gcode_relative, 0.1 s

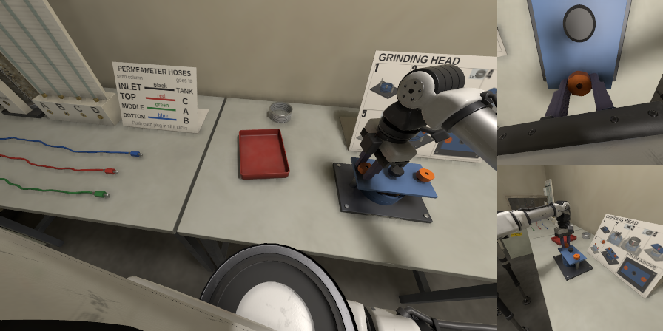R 619 -178 95, 0 0 -100, -93 -37 0, 32. Base. Camera 242 22 490, 59 18 -78, 29 -96 0

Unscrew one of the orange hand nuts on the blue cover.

G91 G1 X0.0 Y-0.4 Z0.0 A0.0 B0.0 C12.1 S0.0
